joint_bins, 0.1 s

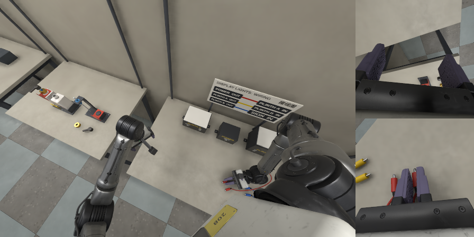R joints 12 59 -119 93 -119 -47 -43, 29 -267 848, 35 79 -50, 92 -40 0, 10. L joints 39 7 -53 100 39 -115 63, 449 -3 1093, 0 0 -100, 0 100 0, 94. Torso joints 571. Base. Camera 209 -37 1699, 35 -26 -90, -60 -80 0

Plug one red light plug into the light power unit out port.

124 131 133 133 137 123 125 0 128 128 128 128 128 128 128 255 128 128 128 128
